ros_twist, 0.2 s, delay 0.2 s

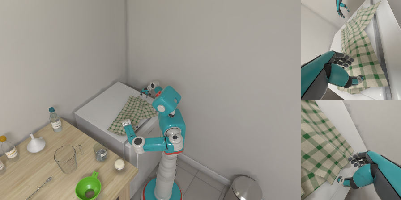R 118 -521 64, 4 -3 -100, 86 -51 5, 40, tips 10 6 82, 14 55 83, 3 56 82, -8 56 80, -18 57 72. L 290 -178 63, -1 -6 -100, 9 99 -6, 35, tips 10 -8 82, 14 -53 83, 3 -53 83, -8 -54 81, -17 -52 74. Camera 400 939 1322, -17 -73 -66, -98 18 5

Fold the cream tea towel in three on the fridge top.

right_twist: {linear: {x: 0.004, y: 0.001, z: -0.018}, angular: {x: 0.03, y: 0.03, z: 0.04}}
right_gripper: {position: 0.039}
right_thumb: {thumb_x: 0.000, thumb_y: 0.000, thumb_z: 0.000}
right_index: {index_x: 0.000, index_y: 0.000, index_z: 0.000}
right_middle: {middle_x: 0.000, middle_y: 0.000, middle_z: 0.000}
right_ring: {ring_x: 0.000, ring_y: 0.000, ring_z: 0.000}
right_little: {little_x: 0.000, little_y: 0.000, little_z: 0.000}
left_twist: {linear: {x: -0.011, y: 0.001, z: -0.021}, angular: {x: 0.01, y: -0.02, z: -0.69}}
left_gripper: {position: 0.030}
left_thumb: {thumb_x: 0.000, thumb_y: 0.042, thumb_z: 0.005}
left_index: {index_x: 0.000, index_y: -0.021, index_z: 0.000}
left_middle: {middle_x: 0.000, middle_y: -0.004, middle_z: 0.005}
left_ring: {ring_x: 0.000, ring_y: 0.000, ring_z: 0.000}
left_little: {little_x: 0.000, little_y: 0.000, little_z: 0.000}
